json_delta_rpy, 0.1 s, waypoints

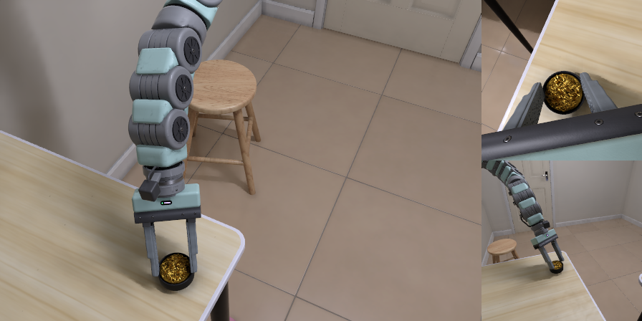R 476 315 42, 46 29 -84, 54 -84 0, 56. Camera 780 591 779, -59 -29 -75, -44 90 0

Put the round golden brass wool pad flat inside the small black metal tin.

{"arm": {"position": {"x": -0.3, "y": 0.6, "z": 1.1}, "rotation": {"roll": 0.0, "pitch": -0.1, "yaw": -0.2}, "grip": 0.64}}
